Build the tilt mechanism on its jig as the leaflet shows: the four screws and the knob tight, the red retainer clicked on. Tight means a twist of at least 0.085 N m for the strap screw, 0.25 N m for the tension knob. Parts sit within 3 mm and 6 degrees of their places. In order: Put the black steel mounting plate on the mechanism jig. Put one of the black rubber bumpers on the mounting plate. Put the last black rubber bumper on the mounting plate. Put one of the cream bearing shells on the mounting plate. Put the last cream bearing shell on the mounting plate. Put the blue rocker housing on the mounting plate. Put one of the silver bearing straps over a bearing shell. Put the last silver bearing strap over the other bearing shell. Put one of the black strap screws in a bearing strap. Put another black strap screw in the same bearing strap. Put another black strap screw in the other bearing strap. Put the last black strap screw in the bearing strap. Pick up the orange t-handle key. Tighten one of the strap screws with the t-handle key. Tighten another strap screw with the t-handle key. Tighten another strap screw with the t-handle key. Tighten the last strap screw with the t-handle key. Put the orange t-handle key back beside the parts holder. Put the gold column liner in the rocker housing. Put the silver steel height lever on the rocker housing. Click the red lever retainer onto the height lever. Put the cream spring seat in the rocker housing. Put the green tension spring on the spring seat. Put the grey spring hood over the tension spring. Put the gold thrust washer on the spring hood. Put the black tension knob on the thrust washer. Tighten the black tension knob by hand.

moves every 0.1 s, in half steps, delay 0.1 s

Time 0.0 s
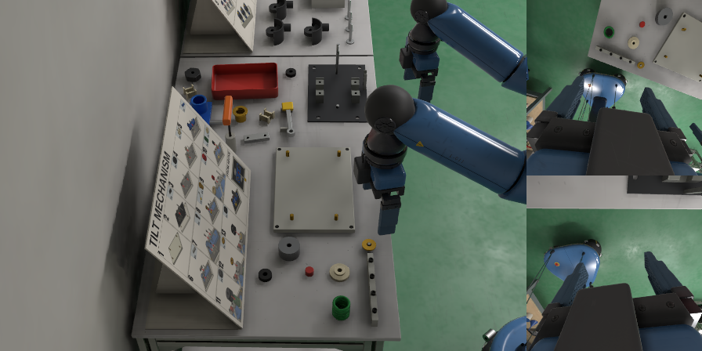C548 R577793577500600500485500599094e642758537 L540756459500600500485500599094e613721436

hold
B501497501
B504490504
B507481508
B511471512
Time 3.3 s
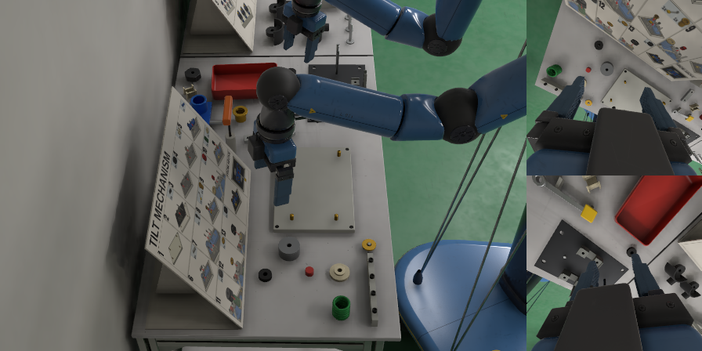C548 R514794616486599504416486553041e593763590 L492775487488599496466500594079e578731488

R552550498505426486500 L482578455491510526464
R540562498499440482500 L484580455493510526500
R528566497497456482500 L486580457493510524500
R516552499497476488500 L488578463493508522500
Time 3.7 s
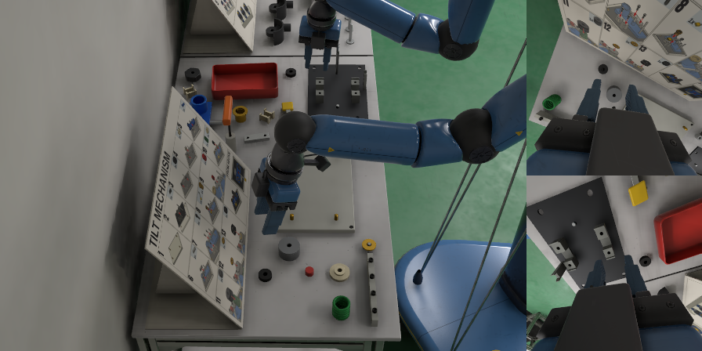C548 R522805616496600501401496513034e598764588 L489791479472596492473500596043e584738485

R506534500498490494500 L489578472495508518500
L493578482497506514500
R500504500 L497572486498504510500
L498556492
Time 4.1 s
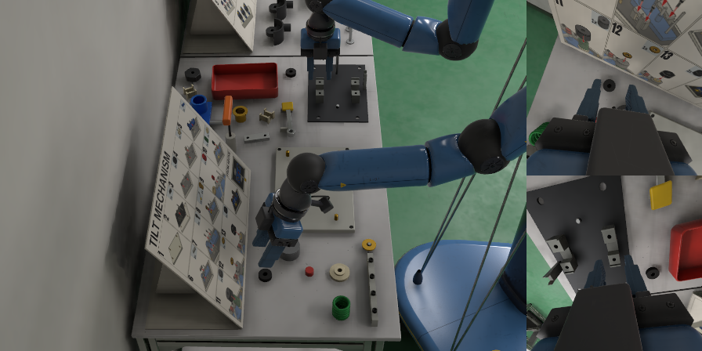C548 R524812616500600500400500505034e598764588 L487810473460591491478500598043e589743482

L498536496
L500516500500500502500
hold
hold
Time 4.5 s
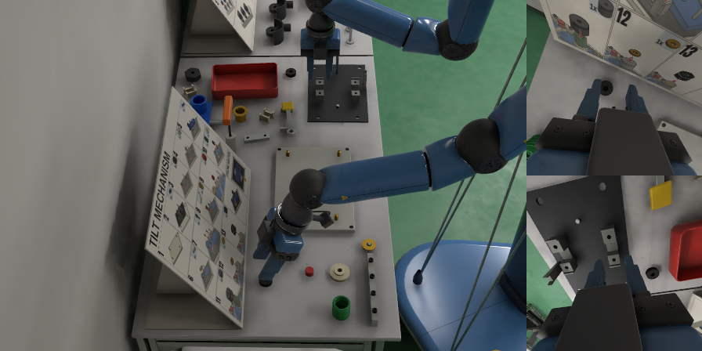C548 R524812616500600500400500505034e598764588 L487816472459591490478500598043e588742482

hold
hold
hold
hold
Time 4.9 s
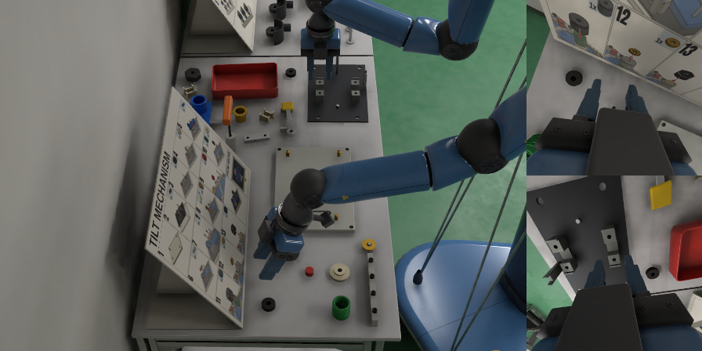C548 R524812616500600500400500505034e598764588 L487815472459591490478500598043e588742482

hold
hold
R502506498 L501494484
R502516496 L502488464
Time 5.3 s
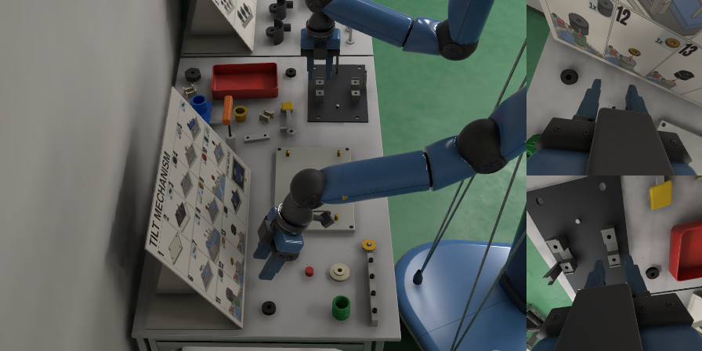C548 R524813616500600500400500505034e598764588 L487815471459591490478500598043e589742482

R500526498 L505492438
R500532498 L507498418
R500530500 L507500426
R502522500 L506500448
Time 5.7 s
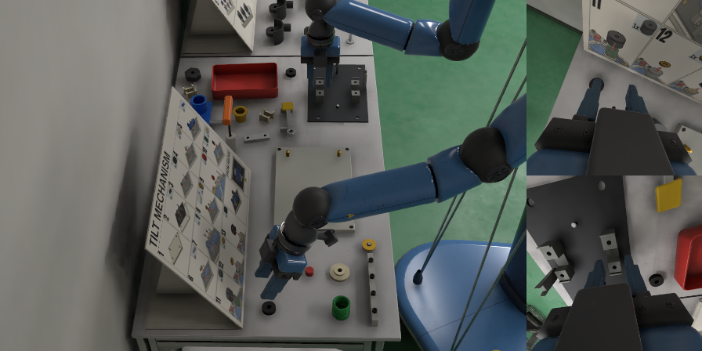C548 R524818615500600500400500505034e598764588 L488814457459591490478500598043e589742477

R502516500 L503504474500498500500
R500512500 L502506494
L502504500
hold
